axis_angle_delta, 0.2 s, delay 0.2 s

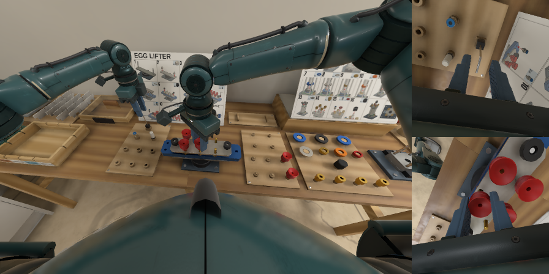R 372 18 125, 0 1 -100, 77 64 1, 28. L 557 261 107, 0 0 -100, 100 -7 0, 29. Base. Head 0 49. Camera 107 0 455, 66 0 -75, 0 -100 0

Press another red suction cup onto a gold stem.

right position: 0.0 0.0 -1.0; rotation: 0.83 0.35 0.43 0.1; gripper: 1.7
left position: 0.0 0.0 0.0
